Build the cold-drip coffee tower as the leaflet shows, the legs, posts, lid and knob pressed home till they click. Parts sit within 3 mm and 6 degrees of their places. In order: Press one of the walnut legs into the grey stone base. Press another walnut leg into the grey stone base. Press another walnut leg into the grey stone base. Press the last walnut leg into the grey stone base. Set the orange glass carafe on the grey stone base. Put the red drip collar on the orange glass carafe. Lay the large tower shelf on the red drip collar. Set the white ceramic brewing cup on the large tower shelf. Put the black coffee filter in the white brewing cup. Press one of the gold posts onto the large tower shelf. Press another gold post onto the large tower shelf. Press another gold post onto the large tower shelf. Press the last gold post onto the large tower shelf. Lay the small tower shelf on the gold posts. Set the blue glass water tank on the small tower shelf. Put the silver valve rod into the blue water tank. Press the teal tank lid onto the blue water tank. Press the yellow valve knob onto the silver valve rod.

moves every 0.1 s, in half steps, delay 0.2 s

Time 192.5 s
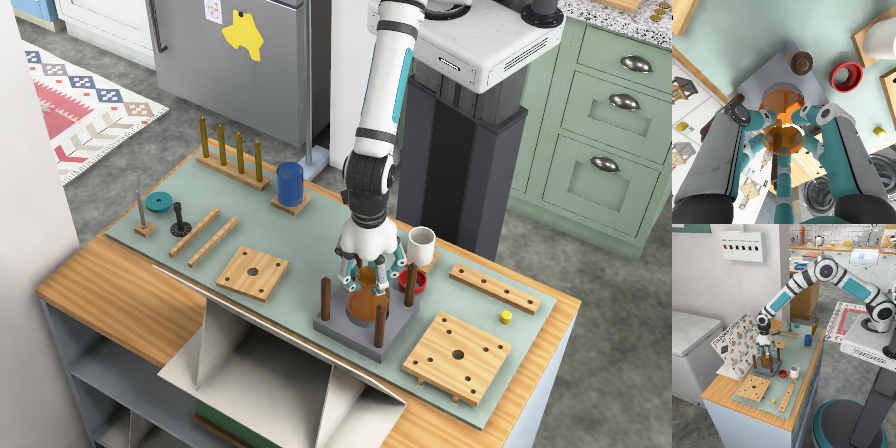C545 R516800511504600498584495446043t500472646i527491646m517524646r482525646l472491646e535670587

R502504506
R500504504
R500504504
R500504504
R500504504
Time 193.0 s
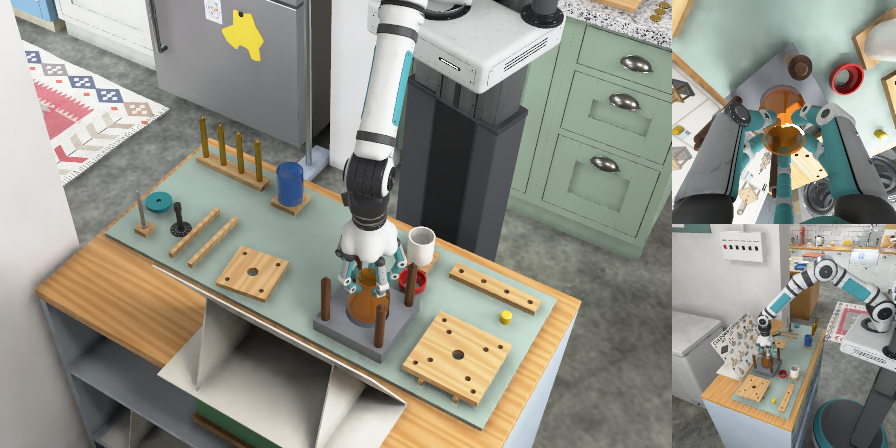C545 R517802512504600498584495446043t500472646i527491646m517524646r482525646l472491646e535671587

R500504504
R500504504
R500504504
R500504504
hold
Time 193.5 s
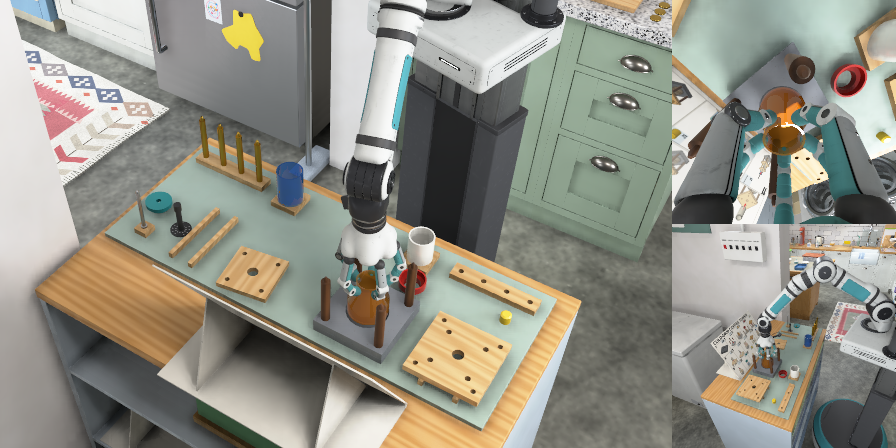C545 R517804512504600498584495446043t500472646i527491646m517524646r482525646l472491646e534672586

R500500504
hold
hold
Ri485506493m488485492r510484492
hold
hold
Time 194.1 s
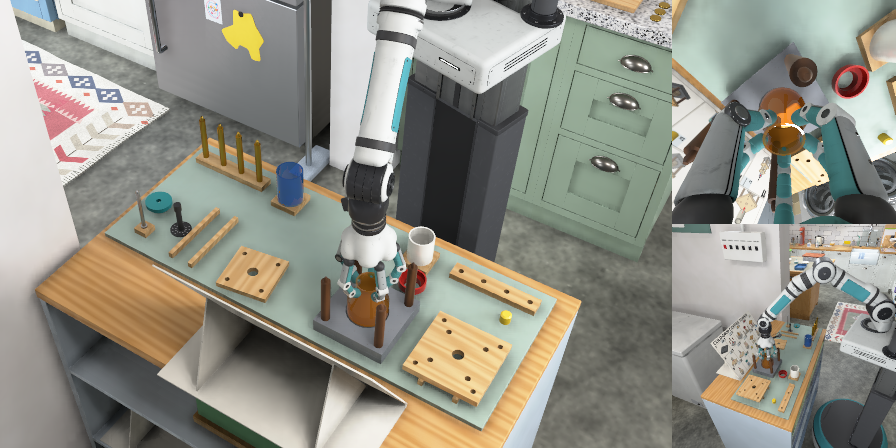C545 R517805512504600498584495446043t500472646i527491645m517524646r482525646l472491646e534672586

R500498502
R500500500
R500502500
R500502500
hold
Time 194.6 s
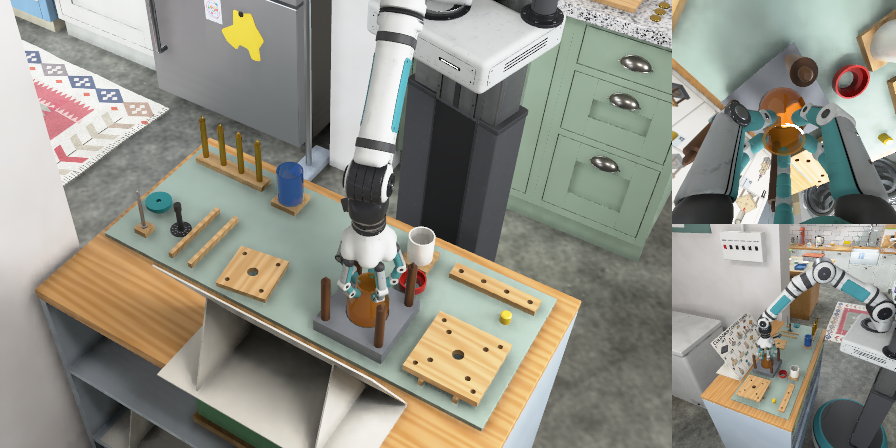C545 R517805512504600498584495446043t500472646i527492645m517524646r482524646l472491646e534673586

R500500502
R500502502
R500502504
R500500504
R498500504
